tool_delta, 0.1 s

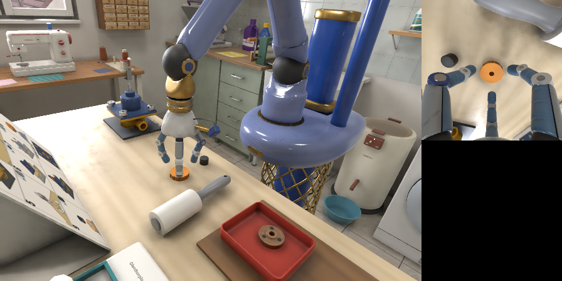R -57 368 548, 0 100 1, -83 0 -56, 64, tips 0 -40 146, 35 20 146, -34 20 147. Base. Camera 410, 3 48 88, 100 -6 0

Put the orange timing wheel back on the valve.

R500499510500500500501t500500500i501500500m499501500 B500500500
